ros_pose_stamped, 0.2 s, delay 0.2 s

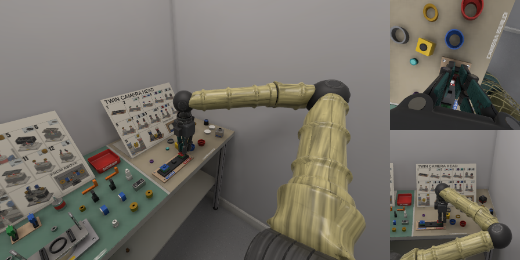R 570 -396 58, 4 0 -100, -99 -12 -4, 12. Base. Head -41 31. Camera 118 -61 491, 64 -57 -51, -66 -75 0
pose: {position: {x: 0.5701, y: -0.3957, z: 0.0582}, orientation: {x: -0.750, y: 0.661, z: -0.017, w: 0.013}}
gripper: {position: 0.0125}
base: {forward: 0.0000, left: 0.0000, turn_left: 0.000}
head: {pan: -0.723, tilt: 0.536}

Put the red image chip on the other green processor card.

pose: {position: {x: 0.5700, y: -0.3951, z: 0.0576}, orientation: {x: -0.750, y: 0.661, z: -0.017, w: 0.013}}
gripper: {position: 0.0487}
head: {pan: -0.722, tilt: 0.537}
